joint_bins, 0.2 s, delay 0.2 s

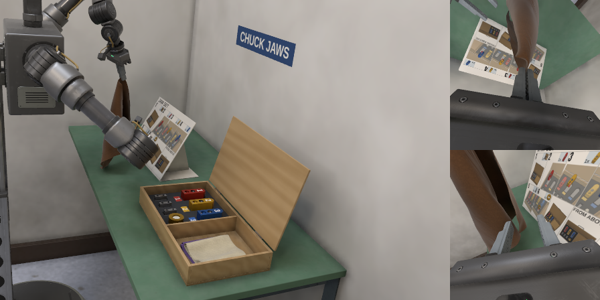R joints 51 36 -99 113 9 -9 -131, 434 28 196, 30 92 -25, 95 -31 0, 45. L joints 139 8 -113 135 -66 17 -130, 405 141 427, 28 20 -94, -36 93 9, 2. Torso joints 922. Base. Camera -55 -1774 880, 43 83 -35, 90 -42 12

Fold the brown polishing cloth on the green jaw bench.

125 125 129 130 131 119 126 104 128 128 128 128 128 128 128 0 128 128 128 128
